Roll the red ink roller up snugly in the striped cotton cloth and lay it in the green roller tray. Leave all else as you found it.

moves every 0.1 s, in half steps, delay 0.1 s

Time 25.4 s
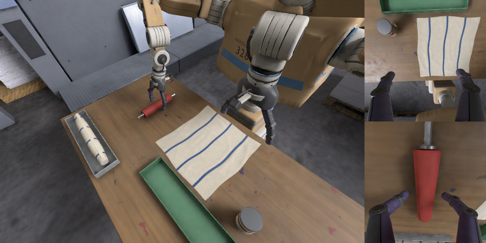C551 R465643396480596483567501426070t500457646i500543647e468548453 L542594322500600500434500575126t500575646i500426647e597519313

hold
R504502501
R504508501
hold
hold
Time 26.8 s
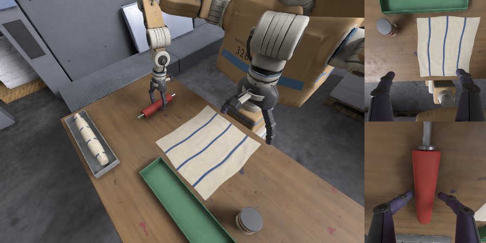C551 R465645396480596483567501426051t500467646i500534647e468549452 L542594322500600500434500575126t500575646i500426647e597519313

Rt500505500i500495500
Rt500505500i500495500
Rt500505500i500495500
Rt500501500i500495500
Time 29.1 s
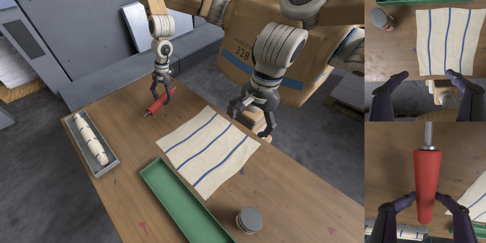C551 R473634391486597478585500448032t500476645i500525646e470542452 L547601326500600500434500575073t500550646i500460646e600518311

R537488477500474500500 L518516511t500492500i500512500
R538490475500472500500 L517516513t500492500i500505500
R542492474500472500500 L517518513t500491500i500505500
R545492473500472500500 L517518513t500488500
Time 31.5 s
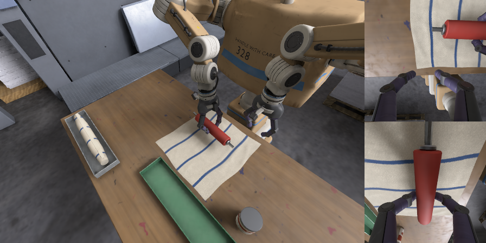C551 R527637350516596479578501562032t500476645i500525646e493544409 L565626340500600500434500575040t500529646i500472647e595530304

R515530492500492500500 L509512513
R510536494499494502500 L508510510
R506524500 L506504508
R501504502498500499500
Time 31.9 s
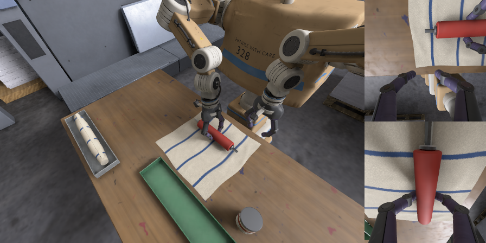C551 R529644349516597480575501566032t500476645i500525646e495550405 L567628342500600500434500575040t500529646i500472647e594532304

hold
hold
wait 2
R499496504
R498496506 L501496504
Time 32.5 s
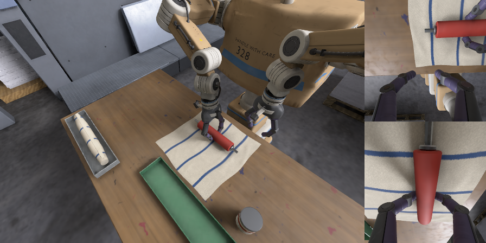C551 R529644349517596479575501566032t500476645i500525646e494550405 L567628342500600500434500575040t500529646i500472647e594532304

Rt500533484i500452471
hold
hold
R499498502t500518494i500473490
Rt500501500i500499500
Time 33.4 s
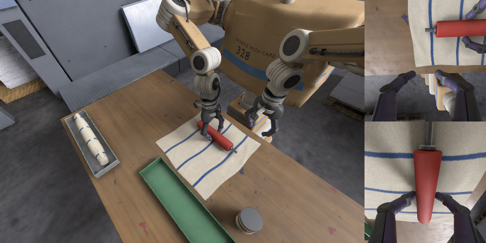C551 R529644349517596479575501566040t500472646i500528647e494550406 L567628342500600500434500575040t500529646i500472647e594532304

Rt500493500i500507500
Rt500498500
hold
hold
R498478506 L501500502
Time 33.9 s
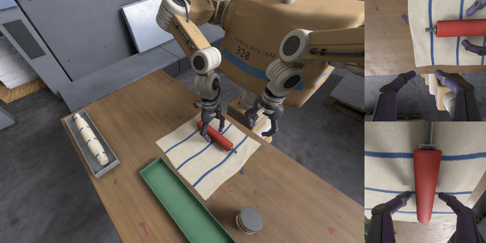C551 R529644349517596479575501566056t500463646i500536647e494550406 L567628342500600500434500575040t500529646i500472647e594532304

R495458509 L501502502
R495452511 L501502502
R496456514502500501500 L501502502
R494466513502506501500 L501504502
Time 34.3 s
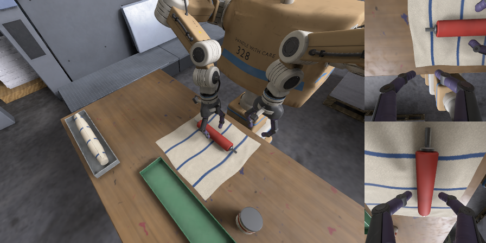C551 R528637350517596479575501566056t500463646i500536647e493544409 L567629342500600500434500575040t500529646i500472647e593532304

R496476515504512499500 L501504502
R495484517506520500500 L501504502
R497486520507524498500e500488506 L501504502
R499488520507524498500 L501504504
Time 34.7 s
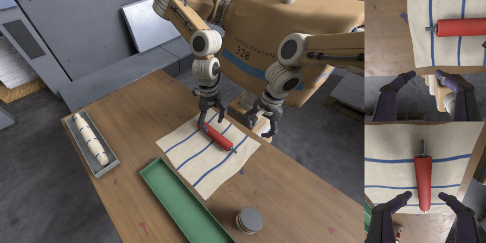C551 R527632353515597481582499557056t500463646i500536647e492541411 L567630342500600500434500575040t500529646i500472647e592533303

R500488523506526500500 L501504504
R501488525506528500500 L501506502
R503490528507528498500 L501506502
R502490530509528498500 L499506502
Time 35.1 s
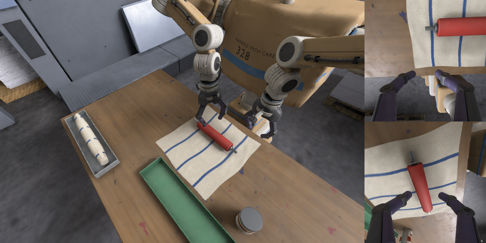C551 R527630358512598482592496539056t500463646i500536647e491539413 L567632342500600500434500575040t500529646i500472647e591535303

R504492530509528498500 L499504502
R504494530509528498500 L501504502
R504494530509528498500 L501504504
R504494530509530498500 L501506504
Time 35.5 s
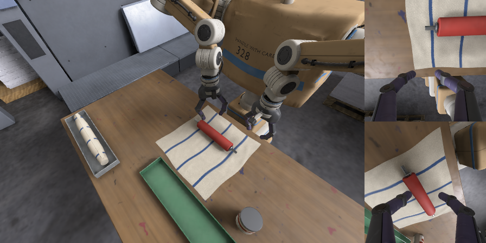C551 R527629365510599486598492516056t500463646i500536647e490539414 L567634343500600500434500575040t500529646i500472647e591536303

R504496530507530498500 L501506502
R505496528506530500500 L501506502
R503498528506530500500 L501506502
R503500526506530500500 L501506502
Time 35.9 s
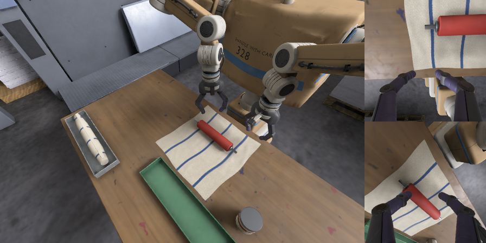C551 R528629370508599489600491496056t500463646i500536647e489539415 L567635343500600500434500575040t500529646i500472647e590537303

R503500526506530502500 L501506502
R503502526506528502500 L501506504
R505504526506528502500e502496499 L501506504
R506504524506530502500 L501506502
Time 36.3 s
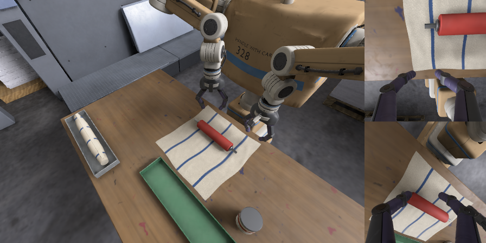C551 R528629375505599491596492474056t500463646i500536647e489538415 L567637343500600500434500575040t500529646i500472647e588539303

R506504524506528502500 L502504501
R506506524506526502500 L501504502
R504508522506526502500 L501504502
R505510520504526501500 L501506502
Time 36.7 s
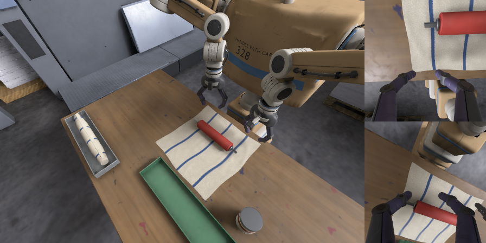C551 R529631380503600494589495454056t500463646i500536647e489539414 L567639343500600500434500575040t500529646i500472647e588540303

R504510522504526501500 L501506502
R505508520504524501500 L501504502
R505510518504524501500 L501502502
R506514516504522501500 L501502502
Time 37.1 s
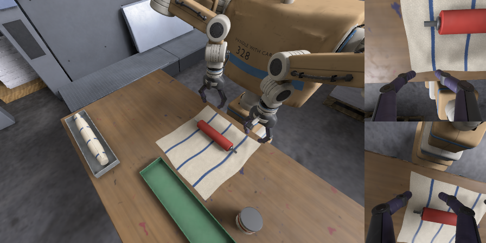C551 R530634384501600497578497438056t500463646i500536647e489541413 L567640343500600500434500575040t500529646i500472647e587541303

R504518516504520501500 L501504502
R503528513504520501500 L501504502
R503534511501518502500 L501502502
R504522507501510502500 L501500502
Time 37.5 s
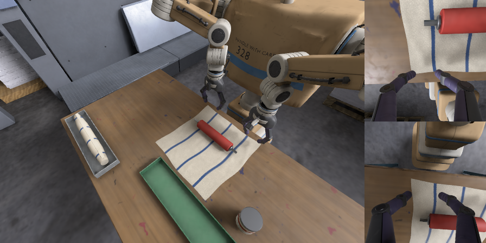C551 R530639387500600500568500427056t500463646i500536647e490546411 L567642343500600500434500575040t500529646i500472647e586542303

hold
R501498502
hold
Rt500505500i500495500 L501500502
R499502502 L501504502
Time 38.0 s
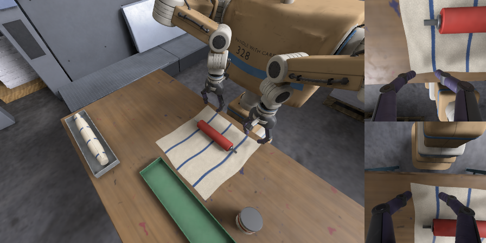C551 R531641387499600500566501425056t500464646i500536647e490546410 L567642343500600500434500575040t500529646i500472647e586543303

R500508500t500505500i500495500 L501506502
R502512501t500504500i500495500 L499510502
R501512502t500508498i500487497 L500512500
R501512502t500502500i500497500 L500512500
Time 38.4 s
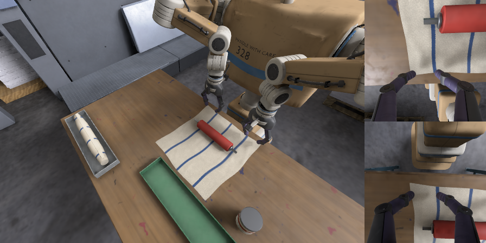C551 R531644387499600500566501425039t500472645i500527646e490548409 L567645343500600500434500575040t500529646i500472647e585545303

R502512501t500511498i500484496 L499512502
R502512501t500498501i500504501 L499512502
R501510502 L502510501
hold
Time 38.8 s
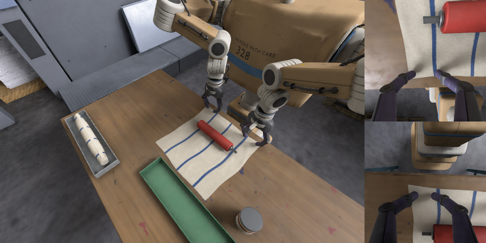C551 R531646387499600500566501425030t500475645i500522645e490551408 L566647343500600500434500575040t500529646i500472646e584547303

hold
Ri500504501
Rt500498501i500504501
Ri500505501
Rt500497501 L501504502t500499500
Ri500505502 L501506502i500499501
R502500499 L499506504
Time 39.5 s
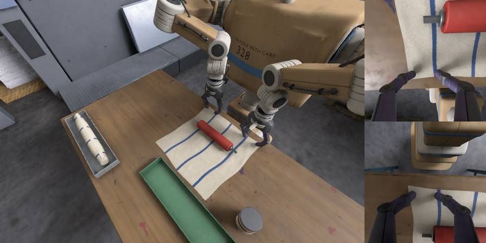C551 R531647387499600500566501425039t500472646i500527646e490551408 L566647343500600500434500575040t500528646i500472646e584547303

R505500497i500505501 L498506506
R508500494t500498500i500505501 L496506507
R508500494 L496506507t500501501
Ri500506501 L496506507t500502501i500502501
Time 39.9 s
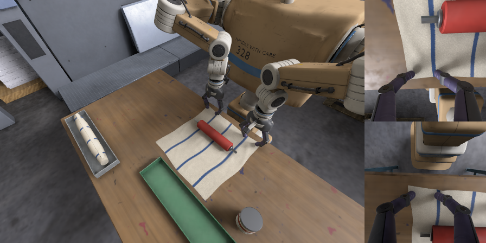C551 R532647386499600500566501425040t500470646i500527646e491551407 L566647344501600499434501575040t500526645i500470646e583547304

Lt500503501
Rt500501500 Lt500504501i500503501
hold
Rt500502500 Lt500505501i500504501
R502500501t500506500i500498501 Lt500497501i500501501
R505500497i500496500 L497506510e495500505
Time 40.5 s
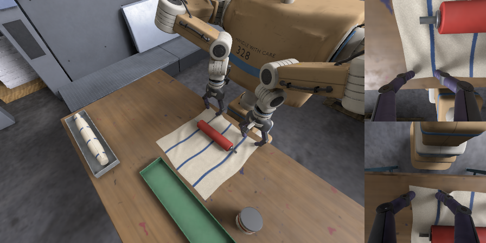C551 R532647386499600500566501425041t500472646i500529646e491551407 L565647344501600499434501575040t500527646i500470647e583547304

R507500496t500505500i500495500 L494504513t500496500i500499500e492500508
R505500497500500500500i500495500 Lt500489496i500521494
Rt500507498i500491498 Lt500478490i500539484
Rt500520492i500473489 Lt500470484i500548473
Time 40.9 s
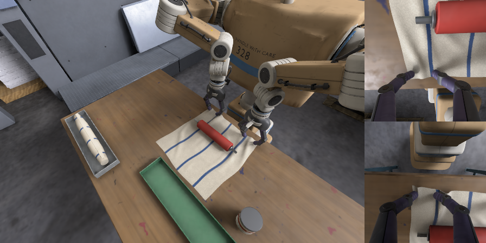C551 R533647385499600500566500425029t500477646i500523646e492551407 L564647345500600500434501575020t500517644i500480644e582547306

Rt500529486i500462479 Lt500477489i500532482
Rt500518492i500476488 Lt500485495i500520492
Rt500505499i500493499 Lt500491498i500513497
Rt500501501i500499502 Lt500495499i500507499
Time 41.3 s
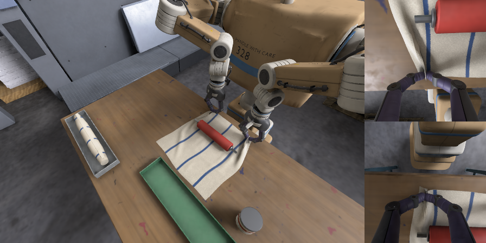C551 R533647385499600500566501425000t500493641i500505640e492551406 L564648345500600500434500575000t500509643i500493642e582547305

Rt500501501i500500502 Lt500496500i500504500
R504498499t500509497i500489496 L498500506t500490496i500512495
R507498498t500511496i500487494e505496497 L493500511t500491497i500511496
R505498497t500508497i500490496e505496497 Lt500494498i500508498
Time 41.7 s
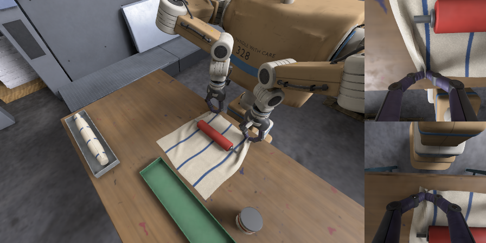C551 R533647384499600500566501425000t500493643i500505642e493551406 L564648346500600500434500575000t500508644i500492643e581547306

Rt500504499i500496499e500498500 Lt500497499i500504500
Rt500502500i500499501 Lt500498500i500501501
Rt500500501i500501502 Lt500499500i500500501
Ri500502502 Lt500500501i500499501
Rt500500501i500502501 Lt500501501i500498501
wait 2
Ri500501501 Lt500502501i500498501
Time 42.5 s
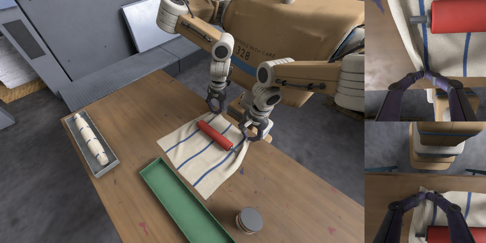C551 R533647384499600500566500425000t500493645i500509645e493550406 L563647346500600500434500575001t500508644i500490645e581547306

Rt500499501i500502501 Lt500500501i500501500
R501492502 Lt500491496i500515493
R502486501 Lt500480489i500530482
R504484499 Lt500472481i500540470
R505486497t500493500i500505501
R504490499
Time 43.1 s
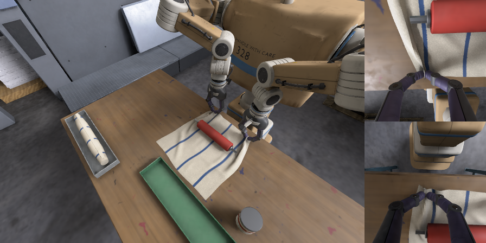C551 R534644384499600500566500425002t500491646i500510646e493549406 L563647346500600500434500575000t500506644i500491644e581547306

Rt500495500
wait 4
R502498501
hold
hold
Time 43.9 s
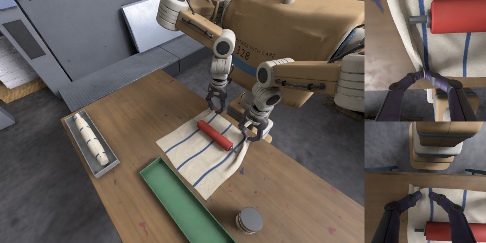C551 R534644383499600500566500425013t500485646i500515647e494548406 L563648347500600500434500575000t500506644i500491644e581547306

hold
Rt500489500i500511500
Rt500486500i500513500
Rt500489500i500511500
hold
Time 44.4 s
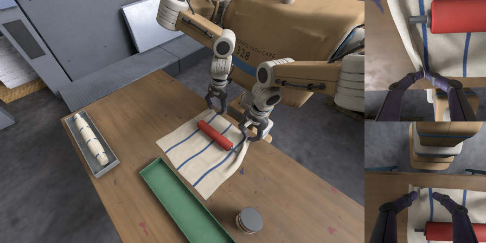C551 R534644383499600500566500425036t500473646i500525647e494548406 L563648347500600500434500575000t500506644i500491644e581547306

hold
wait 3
R499500504t500503499i500495499
R494502507t500514496i500479494
R494502509t500505499i500492498
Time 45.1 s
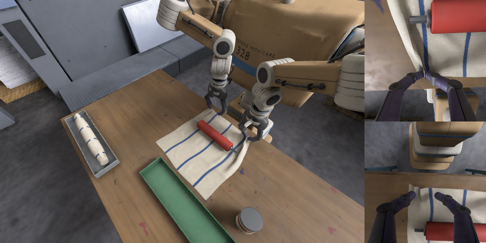C551 R534644384499600500566500425035t500474645i500525646e493549406 L563648346500600500434500575000t500506644i500491644e581547306

R494502509t500516495i500477491
R496504505t500496502i500508503
R499506502
R502506501
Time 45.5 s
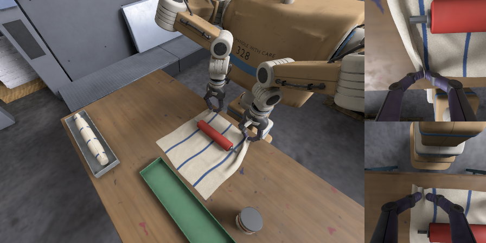C551 R532646385499600500566500425020t500480645i500517645e492550407 L563648347500600500434500575000t500506644i500491644e581547306

R502506501
hold
R501500502
Ri500502501
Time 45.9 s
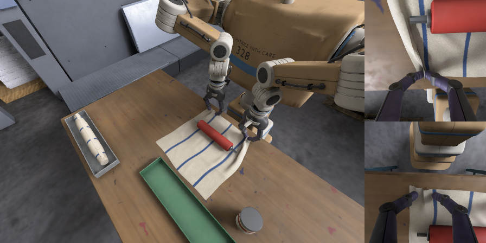C551 R532647385499600500566500425029t500477646i500522646e492551407 L563648347500600500434500575000t500506644i500491644e581547306

hold
Rt500504501i500496501
R502500501
R505502497t500505500i500495500
R505502495t500506500i500495500
R507502496t500506500i500495500
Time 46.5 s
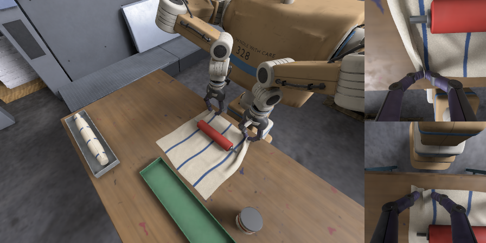C551 R533647384499600500566500425020t500481646i500517646e493551406 L563648347500600500434500575000t500506644i500491644e581547306

R507502496t500505500i500495500
R508502494t500505500i500495500
R507502496t500505500i500496500
R507502496t500505500i500496500
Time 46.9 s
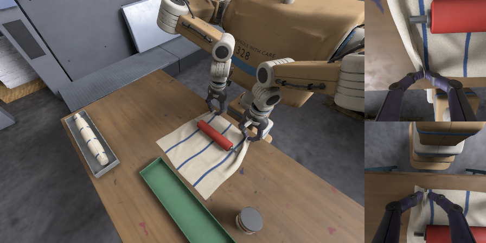C551 R534647383499600500566501425006t500489646i500511646e494551405 L563648347500600500434500575000t500506644i500491644e581547306

Rt500504500i500496500
Rt500504500i500496500
Rt500499500i500496500
Ri500495500
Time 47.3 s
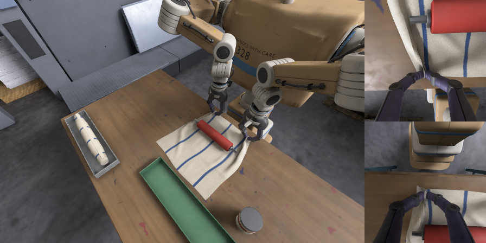C551 R534646382499600500566501425000t500492646i500508647e494551405 L563648347500600500434500575000t500506644i500491644e581547306

Ri500495500
R501502502t500502499i500498499
Rt500508497i500492496 L501498502t500473482i500539472
R499494502t500516493i500480489 L502492501t500475484i500537475
R498484501t500524487i500468479 L500484500t500476485i500535476
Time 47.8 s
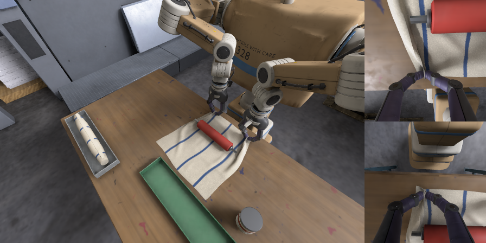C551 R534646382499600500566501425000t500491646i500507646e494551405 L563647346500600500434500575000t500506644i500491644e581546306

R498478499t500526485i500464475 L498478499t500477486i500534478
R496476499 L496476499
R495476496 L496476499t500478487i500533479
R493474496 L495474496
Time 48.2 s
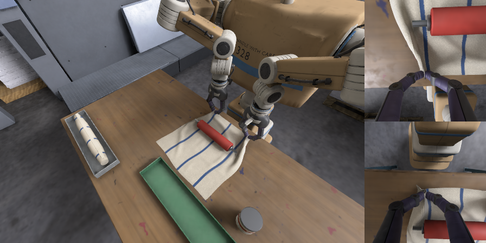C551 R533642381499600500566500425000t500492646i500507646e494547406 L563643346500600500434500575000t500507644i500491644e583543306

R491472494 L493472494
R491474494501500498500 L491472494i500532480
R490474491 L488472492502500501500t500479487
R488474491501500498500 L488474491502500499500
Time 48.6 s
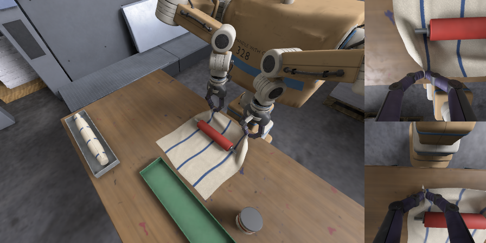C551 R531637380500600500566500425000t500492646i500507646e493544409 L561638344500600500434500575000t500507644i500491644e586539305

R487474488501500498500 L487476488
R485476488e497482512 L485476488
R481478487501500498500 L483478487502500499500
R481480485501500496500 L483478487504500499500
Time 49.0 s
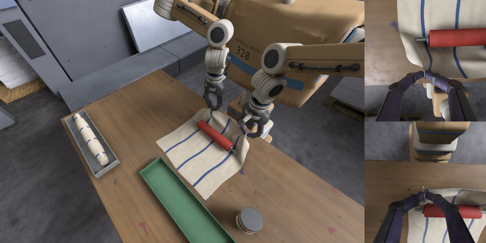C551 R528632377501600501566499425000t500492646i500507646e492541411 L557633341501600501434499575000t500507644i500491644e589537304

R479482484501500496500 L481480485504500499500
R478482484501500496500 L480482482502500499500
R478484484501500496500 L480484482502500499500
R478488482499500496500 L478486482504500499500t500479488
